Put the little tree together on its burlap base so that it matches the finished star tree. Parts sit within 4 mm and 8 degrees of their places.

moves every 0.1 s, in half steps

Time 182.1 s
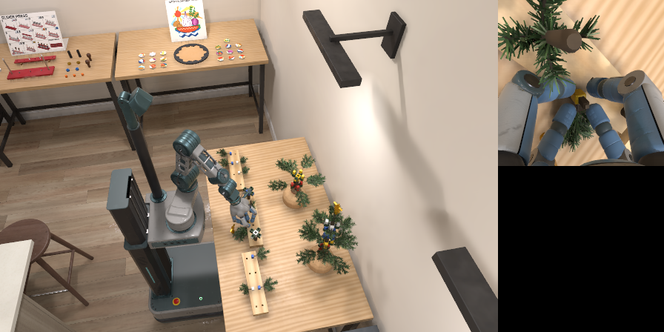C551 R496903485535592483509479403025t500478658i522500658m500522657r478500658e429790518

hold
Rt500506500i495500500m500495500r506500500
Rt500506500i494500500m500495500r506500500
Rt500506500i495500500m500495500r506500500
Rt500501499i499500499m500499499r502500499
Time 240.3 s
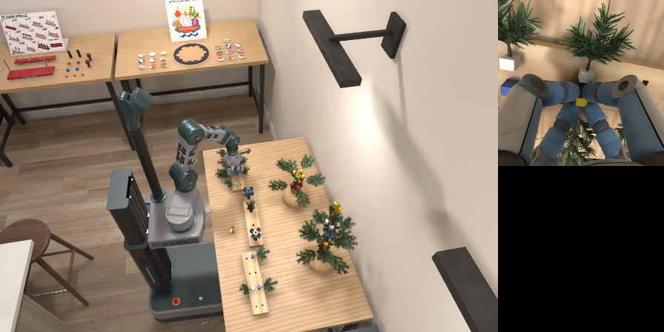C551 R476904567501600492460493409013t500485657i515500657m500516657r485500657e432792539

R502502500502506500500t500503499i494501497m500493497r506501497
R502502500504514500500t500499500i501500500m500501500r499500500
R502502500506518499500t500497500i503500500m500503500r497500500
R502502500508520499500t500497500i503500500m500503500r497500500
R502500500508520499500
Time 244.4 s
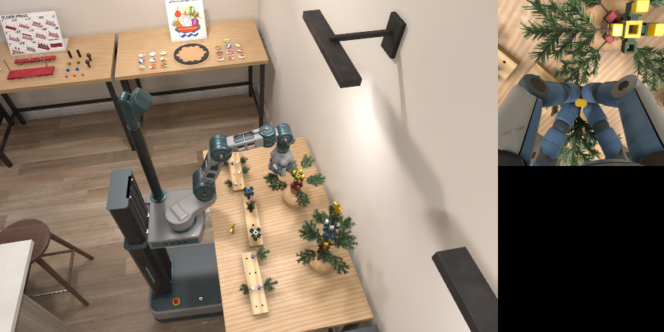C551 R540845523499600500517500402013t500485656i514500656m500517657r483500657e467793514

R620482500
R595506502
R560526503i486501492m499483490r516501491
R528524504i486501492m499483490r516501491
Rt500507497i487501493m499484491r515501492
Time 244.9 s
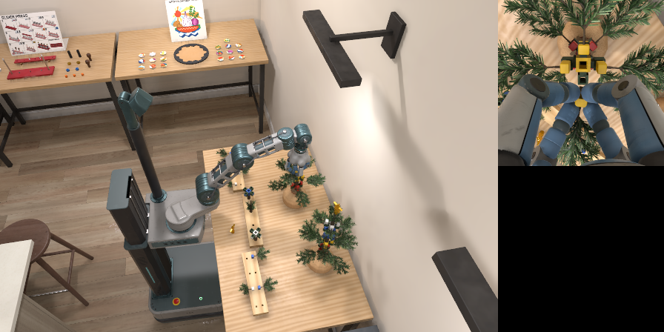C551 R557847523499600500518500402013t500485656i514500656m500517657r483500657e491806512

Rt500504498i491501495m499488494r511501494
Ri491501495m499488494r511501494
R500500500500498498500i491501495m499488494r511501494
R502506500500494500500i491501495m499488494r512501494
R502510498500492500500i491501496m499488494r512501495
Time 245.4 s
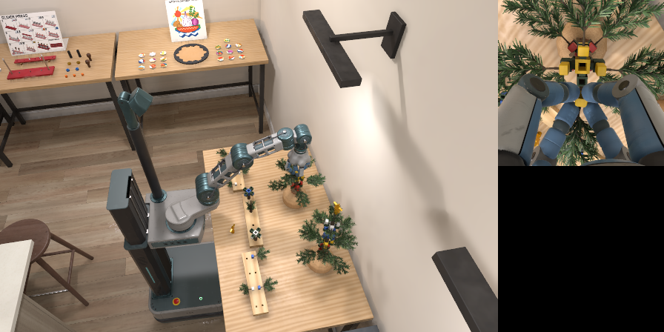C551 R558848523500600500521500402014t500485656i515500656m500517657r483500657e490806512

R504516496500490500500i491501496m499488494r511501495
R502516498500488498500i491501496m499488494r512501495
R500512500500490498500i491501495m499488494r512501494
Ri491501495m499488494r512501494
Ri491501495m499488494r512501494
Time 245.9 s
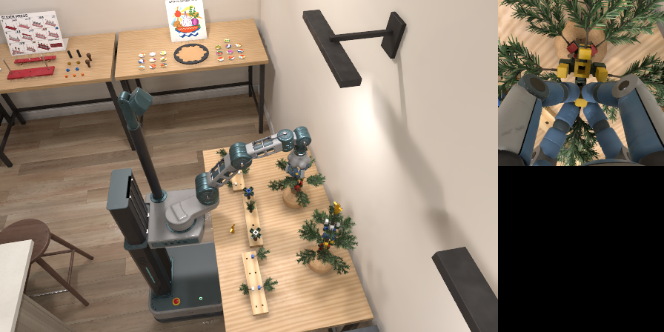C551 R558851523501600500528499404014t500485656i515500656m500517657r483500657e489805512

Ri491501495m499488494r512501494
Ri491501495m499488494r512501494
R498502498500500502500i491501496m498488494r512501494
Ri491501496m498488494r512501494
R498504498i491501496m498488494r512501494
R498506500i491501495m498487494r512501494
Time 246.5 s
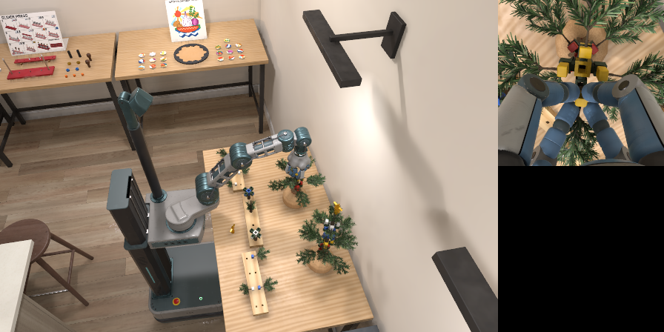C551 R558852523500600500528500404014t500485656i515500656m500517657r483500657e489805512

R500508500i491501495m498487494r512501494
R500508500i491501495m498487494r512501494
R500506500i491501496m498487494r512501494
R500504502i491501496m498487494r512501494
R502506502i491501496m498487494r512501494
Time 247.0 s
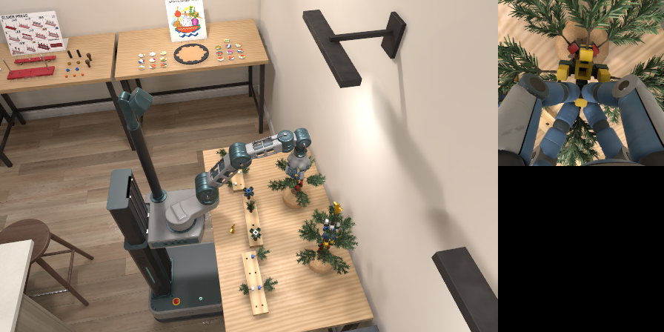C551 R558853523500600500528500404014t500485656i515500656m500517657r483500657e488804512

R502510504i491501496m498487494r512501494
R502510504i491501495m498487493r512501494
R500510502i491501495m498487493r512501494
Ri491501495m498487493r512501494
Ri491501496m498487494r512501494
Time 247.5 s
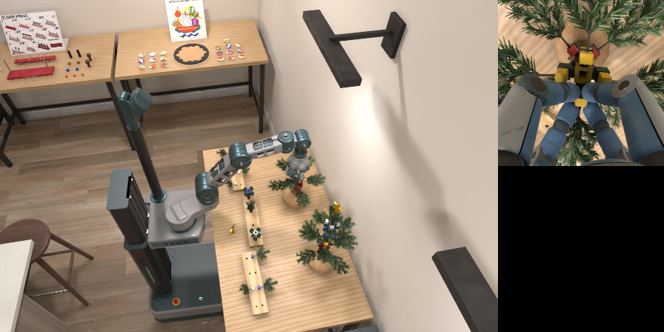C551 R558856523500600500528500404014t500485656i515500656m500517657r483500657e488804512

Ri491501496m498487494r512501494
Ri491501496m498487494r512501494
Ri492501496m498488495r511501495
R500502500t500502499i496501498m499495497r505501497
R498500498t500499500i501500500m500501500r499500500
R498498496t500497500i503500500m500503500r497500500
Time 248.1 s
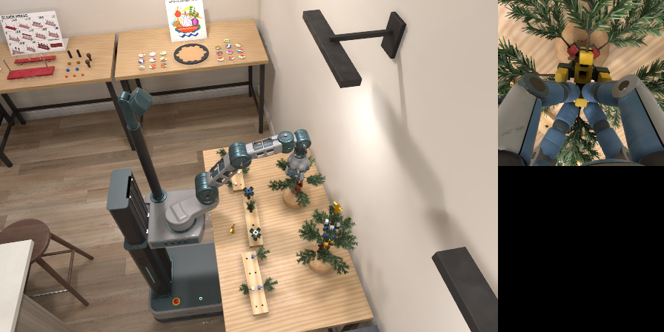C551 R558856523500600500528500404015t500484656i515500657m500518658r482500657e488804512

R496494494t500497500i503500500r497500500
R498490494
R498488496i502500500
R500484498t500498501i502500500m500501500
R500478502t500498501i502500500r499500500
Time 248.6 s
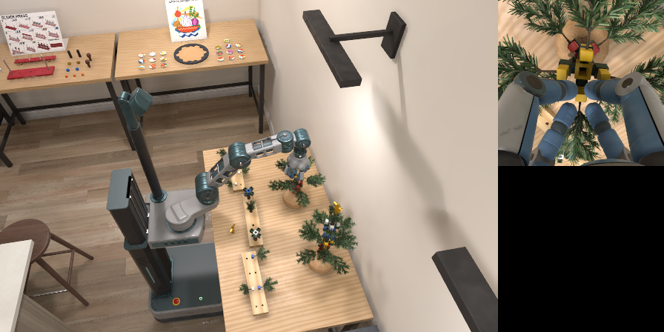C551 R557853522500600500528500404020t500481656i519500657m500520658r480500657e488804512

R498482502t500498501i502500501
hold
Rt500499500
hold
Rt500502500i497500500m500497500r502500500
R500500496t500504500i494500500m500495500r505500500
R499502490t500504500m500495500
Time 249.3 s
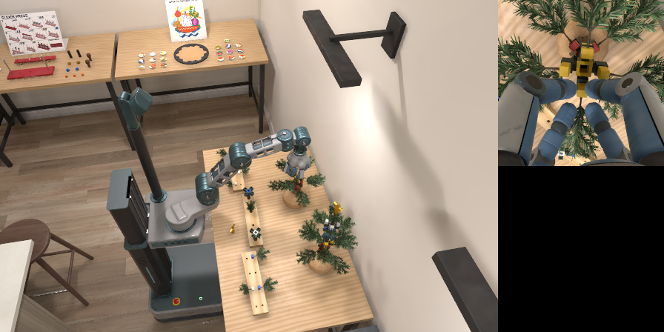C551 R557851522500600500528500404019t500481657i519500658m500519658r480500657e488804512

R499504490t500505500i496500500m500495500r505500500
R499510494t500502500i497500499m500497499r502500499
R500512498500502502500t500505498i491500496m500491496r508500496
R500512500t500502499i495500498m500496498r504500498
R500512500500500500500t500505498i491500496m500491496r508500497
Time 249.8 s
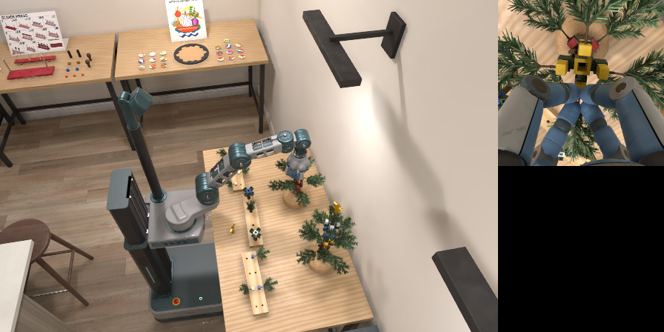C551 R557853521499600500527500404006t500487656i511500656m500512656r488500655e488804511

R502512502t500508496i487500493m500487493r512500494
R502508504t500499501i503500501m500502501r498500502
R502506502t500500501i499500499m500499499r501500500
R502506502t500503499i494500497m500494497r505500498
Rt500505497i490500495m500489495r509500495
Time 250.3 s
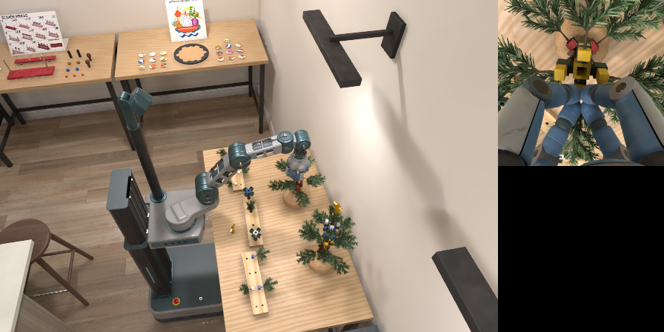C551 R557854521500600500527500404005t500489656i511500656m500512656r488500656e488804511

Rm500490495
Rt500503498i493500496m500492496r506500496
Rr506500497
R500504500t500502499i494500497m500494497r505500497
R500498500t500498500i500500499m500500499r499500499
R502488502t500492502i508500502m500507501r493500502
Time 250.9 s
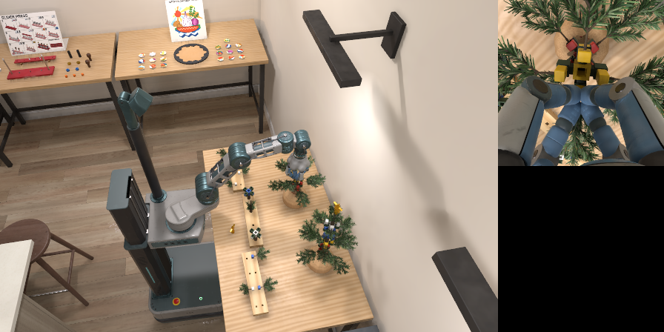C551 R557854521499600500527500404005t500488655i511500656m500511656r489500655e488804511

R502472502t500491502i510500502m500510502r490500502
R501460512500488500500i509500502
R501458536502466500500
R501468560502444500500m500502500
R501484578500424500500
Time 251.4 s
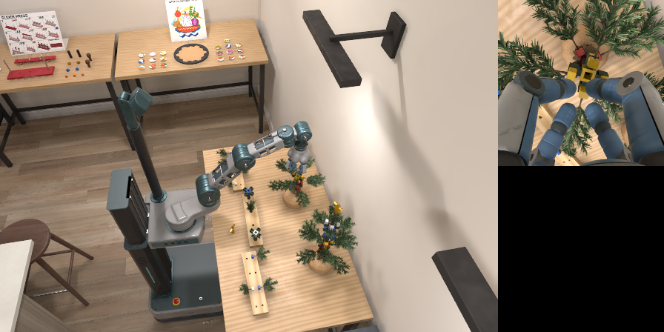C551 R558845528500600500548500412023t500479657i521500658m500521658r479500657e493808513

R499498584500414500500
R493506583500414500500e542564541
R491508559502436502500e523550536
R492506527502470502500e508522519
hold
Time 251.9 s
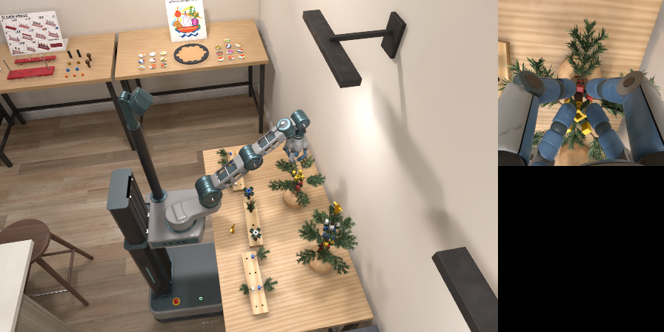C551 R556846545500600500589501455023t500479657i521500658m500521657r479500657e500819522

R500500498500500500500
hold
hold
R486486497e474456480
R469476495e455428464
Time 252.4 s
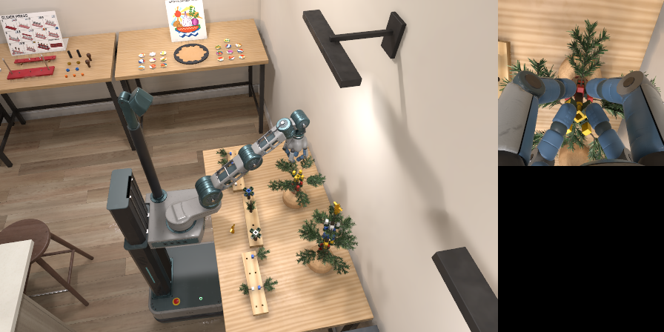C551 R556845545499600500589501455023t500479657i521500658m500521657r479500657e498816520

R447476488500498500500e437420445
R433486486500496500500e426424434
R418492483e416430433
R396504485502494500500
R385516492502492500500
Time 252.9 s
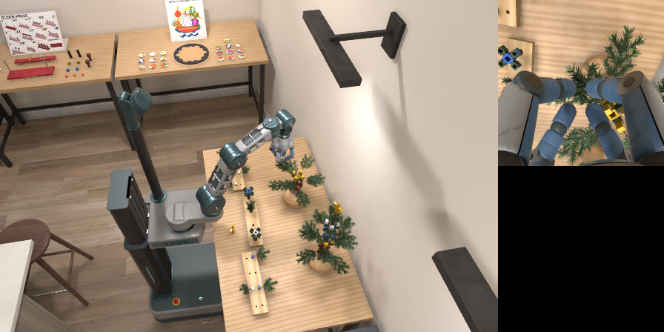C551 R536842542500600500591500458023t500479657i521500658m500521657r479500657e477796504

R401520496500492500500
R428516500500494502500
R442514505498494502500e474494474
R444512505498492502500e489506469
R440514507500490502500e497514468
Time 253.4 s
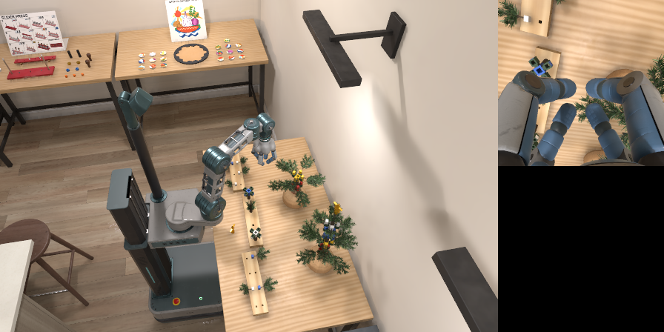C551 R516847542501600500593499464023t500479657i521500658m500521657r479500657e464791493

R437516515500490502500e496522476
R434518522500488502500
R430520526500486500500
R417528541500484500500
R407536558500486502500
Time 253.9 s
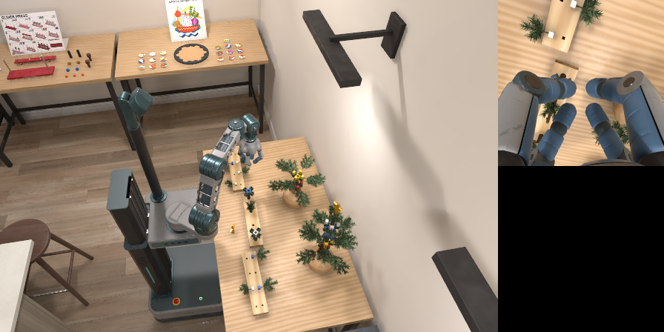C551 R498853548501600500597499474023t500479657i521500658m500521657r479500657e459796489

R411542568500516502500
R426544570500554500500
R442544571502578500500
R456542572502588500500
R466538573500590500500
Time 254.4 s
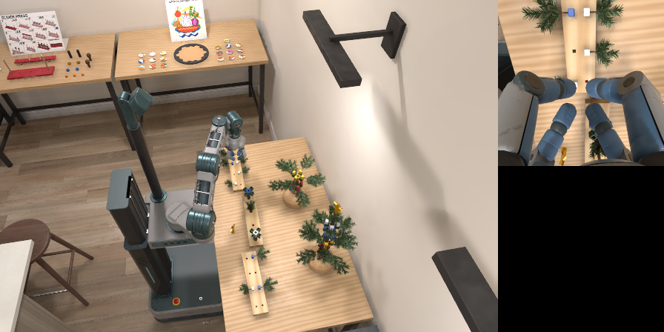C551 R479865566500600500573500432023t500479657i521500658m500521657r479500657e453808505

R472538579500590500500
R475542584500592500500
R477544588500592500500
R474546593500592500500e498548593
R472550595500590498500e492548591
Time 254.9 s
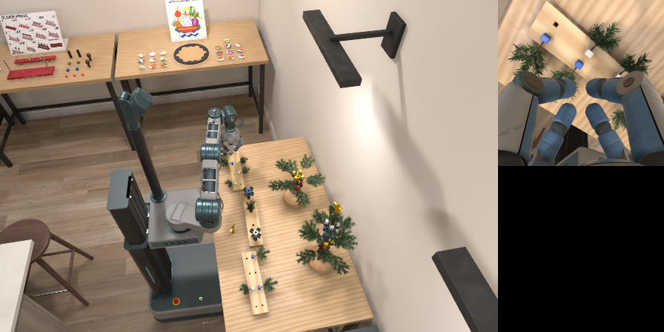C551 R472876588499600499497499400023t500479657i521500658m500521657r479500657e453820530

R478554592502586498500e491554587
R485556588502576498500e493560579
R495554561502554500500
R499542532502530500500
R501522512502514500500
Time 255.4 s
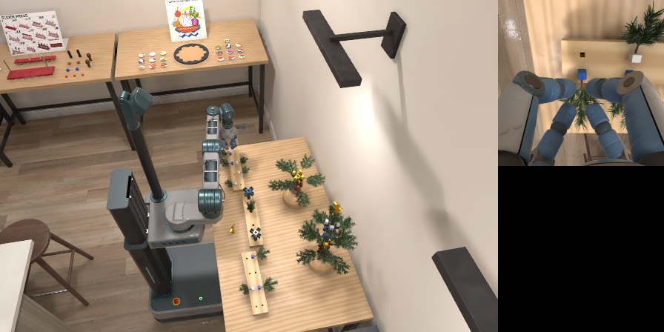C551 R469890607499600499442499418023t500479657i521500658m500521657r479500657e452833548

R502506504
R502500500
hold
hold
hold
